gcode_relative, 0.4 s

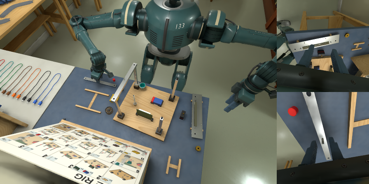R 340 -357 45, 1 -26 -97, 100 1 0, 31. L 384 356 182, 22 -22 -95, 95 -19 26, 43. Base. Camera 775 105 805, -47 -22 -86, -32 94 -6

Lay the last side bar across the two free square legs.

T1 G91 G1 X-0.7 Y-6.8 Z-23.2
